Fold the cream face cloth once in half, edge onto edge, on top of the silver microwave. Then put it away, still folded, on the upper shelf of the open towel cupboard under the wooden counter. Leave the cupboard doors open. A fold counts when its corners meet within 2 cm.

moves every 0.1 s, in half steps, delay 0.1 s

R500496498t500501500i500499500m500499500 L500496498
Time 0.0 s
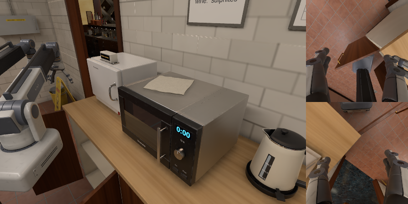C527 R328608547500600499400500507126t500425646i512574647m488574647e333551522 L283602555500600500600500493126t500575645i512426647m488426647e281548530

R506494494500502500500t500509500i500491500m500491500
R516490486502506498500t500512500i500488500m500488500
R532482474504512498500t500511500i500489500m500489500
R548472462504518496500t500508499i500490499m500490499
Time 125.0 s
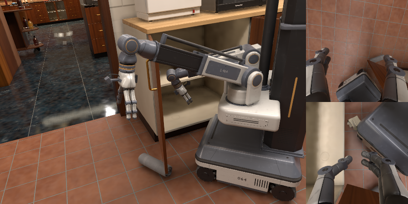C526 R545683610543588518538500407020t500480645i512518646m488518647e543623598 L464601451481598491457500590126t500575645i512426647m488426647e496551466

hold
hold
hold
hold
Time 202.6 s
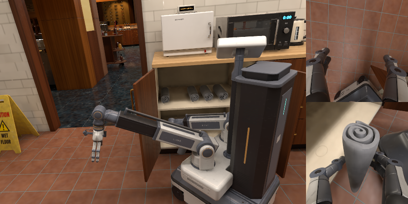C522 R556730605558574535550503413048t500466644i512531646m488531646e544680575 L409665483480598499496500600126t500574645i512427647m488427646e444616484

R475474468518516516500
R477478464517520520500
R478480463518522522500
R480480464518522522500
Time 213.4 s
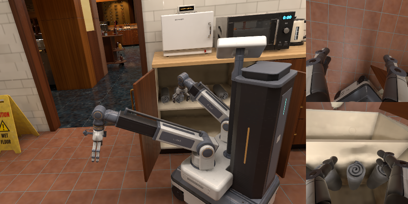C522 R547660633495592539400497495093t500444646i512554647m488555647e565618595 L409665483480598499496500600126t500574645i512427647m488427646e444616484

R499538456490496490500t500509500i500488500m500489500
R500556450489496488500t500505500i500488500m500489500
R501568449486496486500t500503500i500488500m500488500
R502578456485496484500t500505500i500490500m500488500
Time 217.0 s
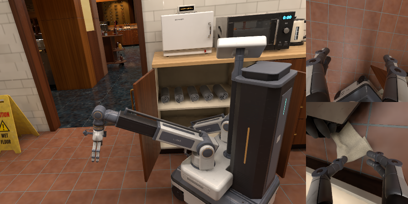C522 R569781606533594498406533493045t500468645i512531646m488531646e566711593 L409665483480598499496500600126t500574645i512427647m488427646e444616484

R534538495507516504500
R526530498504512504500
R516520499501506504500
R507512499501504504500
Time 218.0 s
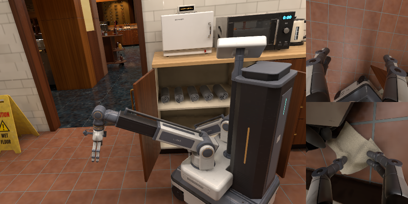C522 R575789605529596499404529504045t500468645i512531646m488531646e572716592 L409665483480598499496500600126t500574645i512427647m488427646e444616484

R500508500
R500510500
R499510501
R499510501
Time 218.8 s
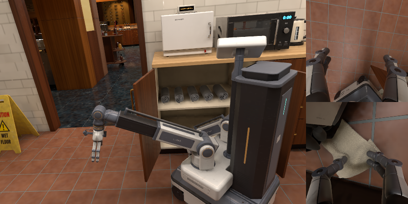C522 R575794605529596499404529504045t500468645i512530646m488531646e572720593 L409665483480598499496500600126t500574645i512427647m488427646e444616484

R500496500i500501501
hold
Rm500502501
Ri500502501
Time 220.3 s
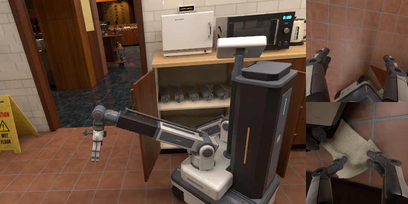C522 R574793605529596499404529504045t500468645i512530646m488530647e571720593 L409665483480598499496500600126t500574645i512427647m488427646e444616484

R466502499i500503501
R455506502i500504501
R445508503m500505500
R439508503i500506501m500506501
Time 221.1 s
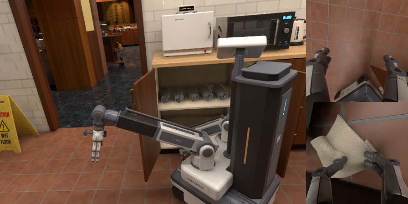C522 R555795606530595499405530504038t500468645i512523644m488523644e553723595 L409665483480598499496500600126t500574645i512427647m488427646e444616484

R435514501i500518504m500517504
R436514503i500521504m500520504
R441514502i500524504m500523504
R453514500i500527504m500526504
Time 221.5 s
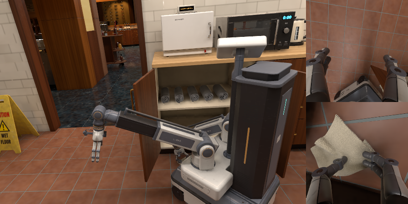C522 R543795606530595499405530504035t500468645i512520644m488520644e542724596 L409665483480598499496500600126t500574645i512427647m488427646e444616484

R465514501i500529504m500528504
R476514501i500531504m500530504
R486514500i500533504m500532504
Ri500535504m500534504
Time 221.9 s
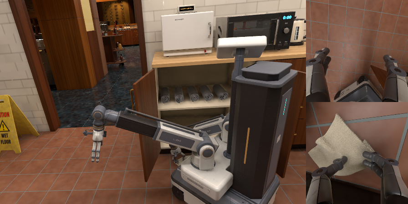C522 R538795607530596499405530504036t500468645i512521644m488522644e539724597 L409665483480598499496500600126t500574645i512427647m488427646e444616484

Ri500536503m500535503
Ri500538502m500536502
R497500500i500539502m500537502
R493502498i500539501m500538501
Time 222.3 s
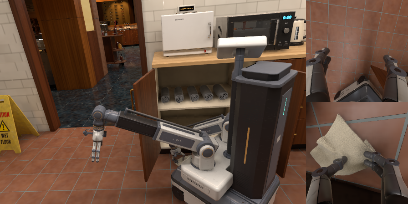C522 R539795607529596499405529504040t500468645i512526645m488526645e539723597 L409665483480598500496500600126t500574645i512427647m488427646e444616484

R490500498501504499500i500534500m500533500
R487488498501506499500i500528499m500526499
R493474496503512500500i500523499m500521499
R499468493506518500500i500512499m500509499
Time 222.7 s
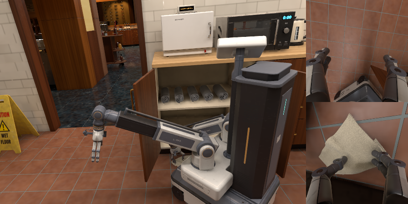C522 R537791606529596499405529508068t500468645i512554648m488554648e539720596 L409665483480598499496500600126t500574645i512427647m488427646e444616484

R502470490507526499500i500495500m500492500
R505478487508532500500i500477500m500477500
R506484483508536500500i500473500m500475500
R507486482511538500500i500479499m500481499
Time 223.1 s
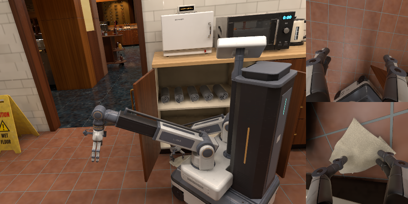C522 R538786604528596499408528528061t500468645i512548648m488546647e540716594 L409665483480598499496500600126t500574645i512427647m488427646e444615484

R507488482511538500500i500488499m500490499
R509488483510538502500
R509488483508538500500m500498500
R509490483510538499500
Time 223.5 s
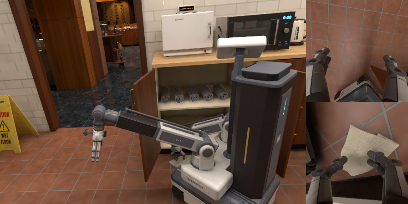C522 R539784600528596498420524554047t500468645i512532647m488532646e542713591 L409665483480598499496500600126t500574645i512427647m488427646e444615484

R509492483511538500500
R509494483510538502500
R509498483510536502500
R509500483511536500500
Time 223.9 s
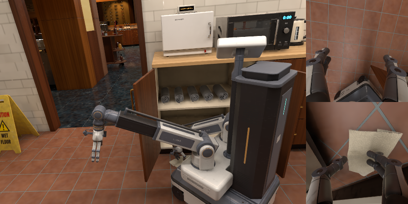C522 R541783597527596498438519576046t500468645i512531647m488531647e545712588 L409665483480598499496500600126t500574645i512427647m488427646e444615484

R510502482510538499500
R512504483508538500500
R510506485510538502500
R509504483511538500500
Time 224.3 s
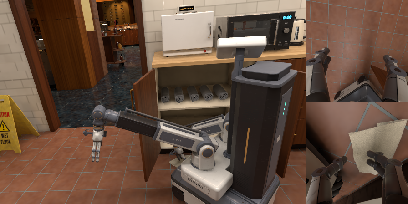C522 R543784593527596498461513591046t500468645i512531647m488531647e547713585 L409665483480598499496500600126t500574645i512427647m488427646e444615484

R510504482511538500500
R512504483510538502500
R510504485508536500500
R509504486508530500500
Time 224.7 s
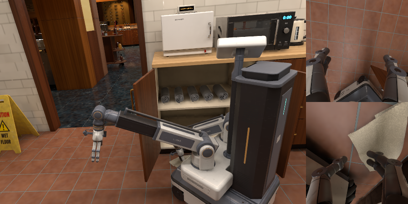C522 R546785590526597498488505599046t500468645i512531647m488531647e550713582 L409665483480598499496500600126t500574645i512427647m488427646e444616484

R506504489506524500500
R506502492504518502500
R503500494503510500500
hold
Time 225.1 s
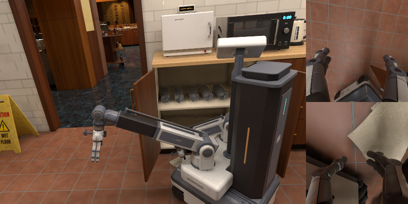C522 R547786587526597498504501600046t500468645i512531647m488531647e551714580 L409665483480598499496500600126t500574645i512427647m488427646e444616484

R500498500
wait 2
R494498500500502503500
R486500500501504507500
R476504501504508513500
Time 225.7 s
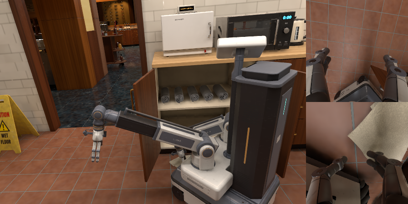C522 R546786587525597498505501600046t500468645i512531647m488531647e551714580 L409665483480598499496500600126t500574645i512427647m488427646e444616484

R470508501504510516500
R469514499504510518500
R472518499502510520500
R480520500502508517500
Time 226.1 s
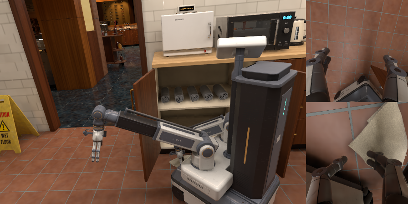C522 R540788587514599500512499599046t500468645i512531647m488531647e551715579 L409665483480598499496500600126t500574645i512427647m488427646e444616484

R490520501501504510500
R497516500
R499510499500500503500
hold
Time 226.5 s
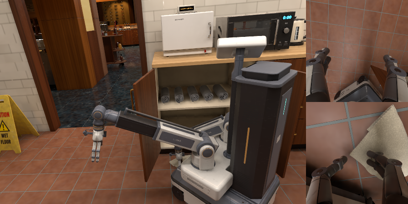C522 R538792587508600500515499599046t500468645i512531647m488531647e552718579 L409665483480598499496500600126t500574645i512427647m488427646e444616484

R500500500
hold
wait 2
R500502500
R500508500
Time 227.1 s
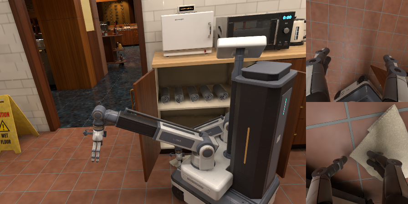C522 R537793587507600500515499599046t500468645i512531647m488531647e552718579 L409665483480598499496500600126t500574645i512427647m488427646e444616484

R500510500
R500510500
R500510500
R500510500
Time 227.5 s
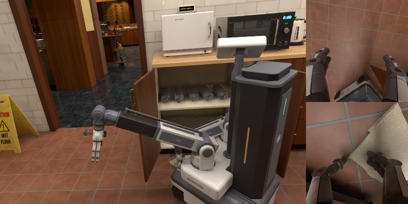C522 R537795587507600500515499599046t500468645i512531647m488531647e552720579 L409665483480598499496500600126t500574645i512427647m488427646e444616484

R500510500
R500510500
R500498500
hold
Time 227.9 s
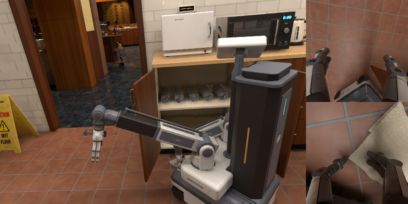C522 R537797588507600501515498599046t500468645i512531646m488531646e552721579 L409665483480598499496500600126t500574645i512427647m488427646e444616484

hold
Ri500500501
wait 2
Rt500503500i500497500m500497500
R501500499t500505500i500495500m500495500
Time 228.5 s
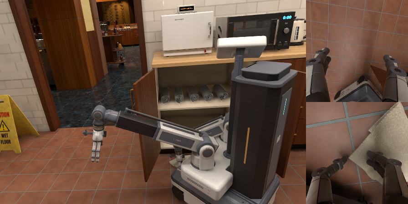C522 R537796588507600500515499599045t500468645i512531647m488530647e552721579 L409665483480598499496500600126t500574645i512427647m488427646e444616484

R501502499
Rt500505500i500495500m500495500
Rt500505500i500495500m500495500
Ri500495500m500495500
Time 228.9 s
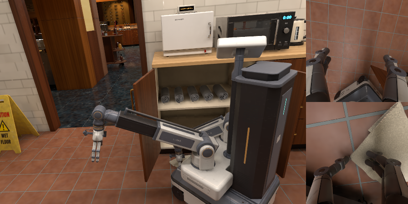C522 R538796588507600501515498599036t500475645i512529647m488525647e552721579 L409665483480598499496500600126t500574645i512427647m488427646e444616484

Rt500505500i500499500m500495500
Rt500504500m500495500
R500504497t500504500m500495500
Rt500504500m500494500
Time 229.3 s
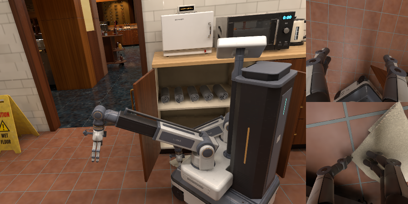C522 R538796588507600501515498599029t500480645i512530647m488522647e552721579 L409665483480598499496500600126t500574645i512427647m488427646e444616484

R500502497t500504500i500499500
Rt500504500i500500501m500493499
Rt500504500m500493499
Rt500504500m500493499
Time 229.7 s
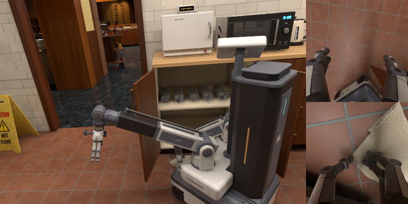C522 R538796587507600501515498599023t500484645i512530647m488519647e552721579 L409665483480598499496500600126t500574645i512427647m488427646e444616484

Rt500504500m500493499
Rt500504500m500493499
Rt500504500
Rt500504500m500493499
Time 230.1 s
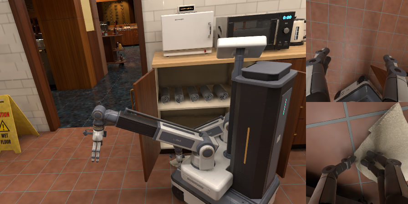C522 R538796587507600501515498599017t500489645i512530647m488514647e552721579 L409665483480598499496500600126t500574645i512427647m488427646e444616484

R500502500t500504500m500494500
Rt500505500i500499500m500494500
Rt500505500m500494499
Rt500505500m500492499
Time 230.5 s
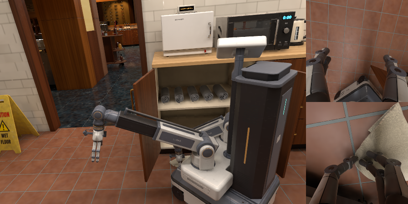C522 R538796588507600501515498599010t500493646i512530647m488511648e552721579 L409665483480598499496500600126t500574645i512427647m488427646e444616484

Rt500505500m500497499
Rt500505497i500495499m500493497
Rt500517490i500485496m500483492
Rt500527481i500475492m500473486
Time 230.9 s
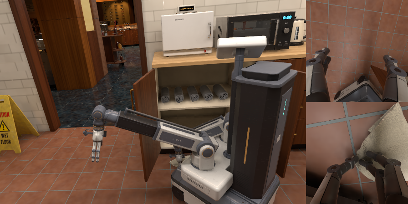C522 R538796588507600500515499599004t500497644i512526646m488511647e552721579 L409665483480598499496500600126t500574645i512427647m488427646e444616484

Rt500529479i500475491m500471484
Rt500523483i500482493
Rm500471485
Rt500520485
hold
R500498500500500500500i500483494
Rt500521485
R500498497
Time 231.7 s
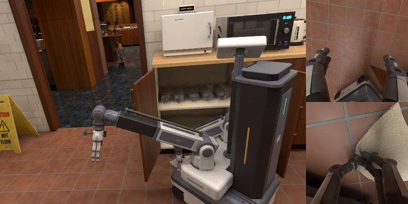C522 R538796588507600500515499599000t500504641i512518644m488509648e552721579 L409665483480598499496500600126t500574645i512427647m488427646e444616484

R500492497i500483493m500471484
R500484500t500522484i500482493
R498474504
R500468506499500499500
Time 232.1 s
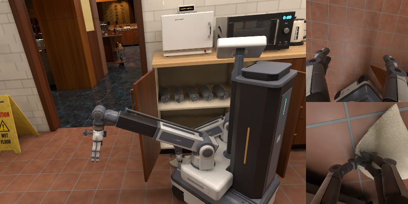C522 R537793588507600500515499599000t500504641i512518645m488509648e552718579 L409665483480598499496500600126t500574645i512427647m488427646e444616484

R498462507
R497458508500500497500
R497460508500500497500
R497464508500500497500
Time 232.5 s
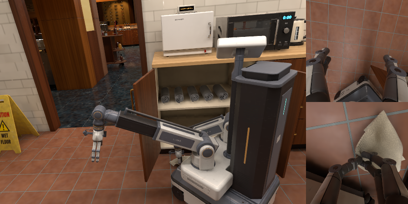C522 R537786589509600500515499599000t500504641i512518645m488509648e551712580 L409665483480598499496500600126t500574645i512427647m488427646e444616484

R497472506500500497500
R498482504
R500490503
hold
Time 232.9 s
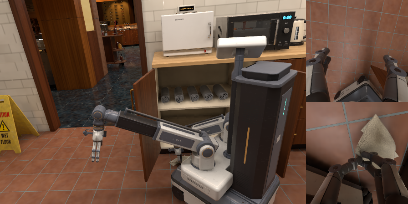C522 R537782590510599500515499599000t500504641i512518645m488509648e551709581 L409665483480598499496500600126t500574645i512427647m488427646e444616484

R500498500
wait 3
L500496500
R500492500 L500492500
R500486500e499488501 L503484500e500488500
R500478500e499480501 L503478500e500480500
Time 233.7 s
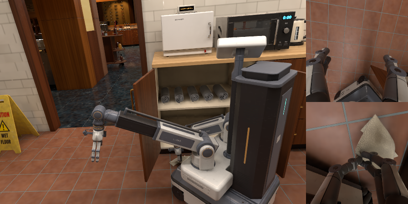C522 R537781590510599500514499599000t500504641i512518645m488509648e551708581 L409664483480598499496500600126t500574645i512427647m488427646e444614484

R500472500e499474501 L500472500e500472500
R500468500e499468501 L500466500e500468500
R500462500e499464501 L501460501e500462500
R500454500e499456501 L503452500e500456500
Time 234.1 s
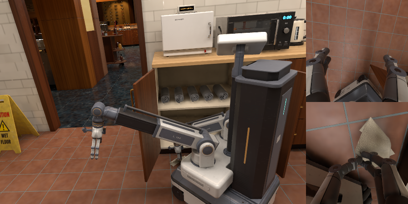C522 R537775590510599500514499599000t500504641i512518645m488509648e551701581 L409658483480598499496500600126t500574645i512427647m488427646e444608484

R500448500e499452501 L501448499e499450501
R500448500e499452501 L501448499e499450501
R500452500e499454501 L500452500e500454500
R501460499e499462501 L500458500e497460500
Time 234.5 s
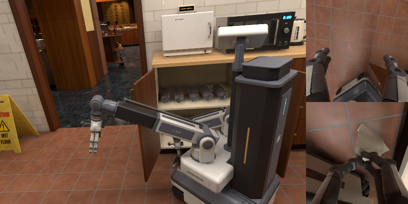C522 R536765590510599500514499599000t500504641i512518645m488509648e551691581 L409648483480598499496500600126t500574645i512427647m488427646e444598484

R501464499e497464500 L501462501e499464501
R500458500e499460501 L501458501e500460500
R500458500e499460501 L500458500e500458500
R500458500e499460501 L501456499e500458500
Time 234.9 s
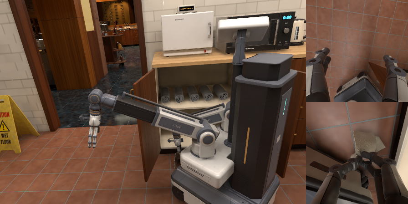C522 R536756590510599500514499599000t500504641i512518645m488509648e551683581 L409640483480598499496500600126t500574645i512427647m488427646e444589484

R500460500e499462501 L501458499e500460500
R500462500e499464501 L503460500e500464500
R501466501e499466501 L501464501e500468500
R501466501e499468501 L501466501e500468500
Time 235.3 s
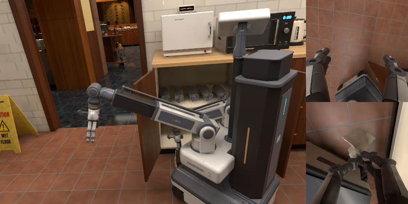C522 R536749590510599500514499599000t500504641i512518645m488509648e551676581 L409632483480598499496500600126t500574645i512427647m488427646e444582484

R500470500e499470501 L500470500e500472500
R500470500e499470501 L501470499e500472500
R500460500e499462501 L501460499e500462500
R501458499e500460500 L503458500e500460500
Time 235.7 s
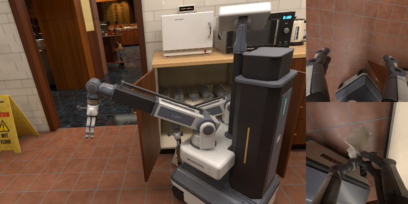C522 R536742590510599500514499599000t500504641i512518645m488509648e551669581 L409625483480598499496500600126t500574645i512427647m488427646e444575484

R501456499e500458500 L501454501e500456500
R500460500e499462501 L500458500e497460500
R500460500e499462501 L500458500e497460500
R500456500e499458501 L501456499e500458500
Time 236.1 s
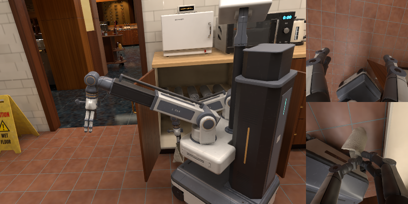C522 R536734590510599500514499599000t500504641i512518645m488509648e551660581 L409617483480598499496500600126t500574645i512427647m488427646e444567484

R500456500e499458501 L503456500e500460500
R501458501e499462501 L503458500e500460500
R501466501e499468501 L501464501e499466501
R500464500e499466501 L500464500e497466500
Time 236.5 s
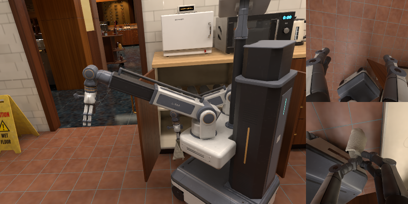C522 R537725590510599500514499599000t500504641i512518645m488509648e551652581 L409608483480598499496500600126t500574645i512427647m488427646e444559484

R500458500e499460501 L500456500e497458500
R501454499e500456500 L501454499e500456500
R501458499e500460500 L503456500e500460500
R500462500e499464501 L503462500e500466500
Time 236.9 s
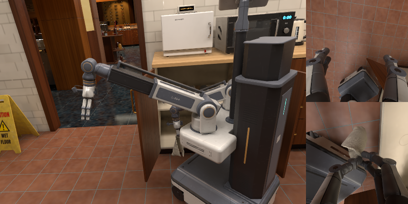C522 R537717590510599500514499599000t500504641i512518645m488509648e551644581 L409600483480598499496500600126t500574645i512427647m488427646e444550484

R500466500e499468501 L501464501e499466501
R501462501e499462501 L500460500e500462500
R501460501e499462501 L500458500e497460500
R500458500e499460501 L503458500e500460500
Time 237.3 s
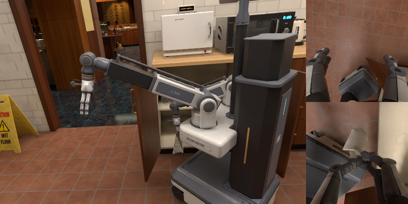C522 R536709590510599500514499599000t500504641i512518645m488509648e551636581 L409593483480598499496500600126t500574645i512427647m488427646e444543484

R501454499e499456501 L503454500e500456500
R501456499e500458500 L503456500e500460500
R500462500e499464501 L501462499e500464500
R500466500e499468501 L500466500e497468500
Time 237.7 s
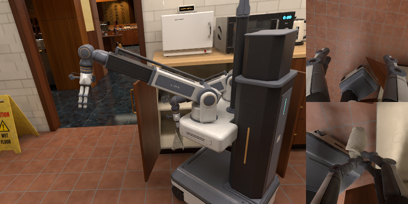C522 R537701590510599500514499599000t500504641i512518645m488509648e551628581 L409584483480598499496500600126t500574645i512427647m488427646e444534484

R500462500e499464501 L500462500e499462501
R501456501e499458501 L501454501e500456500
R501458501e499460501 L503456500e500458500
R501458499e499460501 L503456500e500458500
